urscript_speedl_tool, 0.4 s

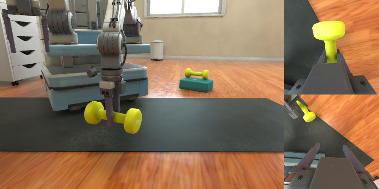R -349 23 585, 0 100 0, -86 0 -52, 80. L -93 252 548, 0 100 0, -39 0 -92, 31. Camera 372, 0 28 96, 100 0 0

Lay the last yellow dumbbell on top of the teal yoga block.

speedl(in_tool([0.000, 0.000, 0.000, 0.00, 0.00, 0.00]), a=5) # right
rq_move(0) # right
speedl(in_tool([0.002, -0.011, -0.014, 0.00, 0.00, 0.00]), a=5) # left
rq_move(254) # left
